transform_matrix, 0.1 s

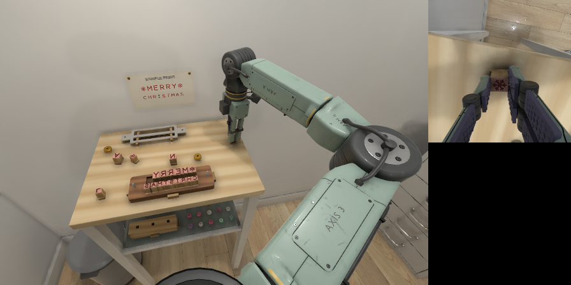R 729 -177 37, 0 0 -100, -98 -19 0, 21. Base. Camera 237 -16 475, 72 -14 -68, -19 -98 0
matrix: 0.191 -0.982 0.001 0.729 -0.982 -0.191 0.002 -0.177 -0.002 -0.001 -1.000 0.037; gripper: 0.021
base: 0.000 0.000 0.000

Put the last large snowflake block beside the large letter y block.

matrix: 0.191 -0.982 0.001 0.728 -0.982 -0.191 0.002 -0.176 -0.002 -0.001 -1.000 0.052; gripper: 0.018
